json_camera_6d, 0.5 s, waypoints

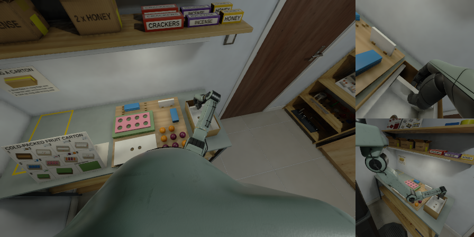R 161 -103 986, -1 53 85, -30 -81 50, 22, tips 19 36 148, 27 76 150, 5 77 150, -16 78 146. Base. Head -12 57. Camera 871, 0 -54 -84
{"arm": {"position": [0.161, -0.103, 0.986], "rotation": [-0.954, 0.247, -0.171, -0.301, -0.811, 0.502], "gripper": 0.022, "thumb": [0.019, 0.036, 0.148], "index": [0.027, 0.076, 0.150], "middle": [0.005, 0.077, 0.150], "ring": [-0.016, 0.078, 0.146]}, "base": [0.000, 0.000, 0.000], "head": [-0.203, 1.000]}

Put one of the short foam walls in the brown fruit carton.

{"arm": {"position": [0.161, -0.127, 0.951], "rotation": [-0.954, 0.248, -0.171, -0.301, -0.813, 0.499], "gripper": 0.022, "thumb": [0.020, 0.035, 0.148], "index": [0.027, 0.077, 0.150], "middle": [0.005, 0.078, 0.150], "ring": [-0.016, 0.078, 0.145]}, "base": [0.000, 0.000, 0.000], "head": [-0.205, 0.999]}
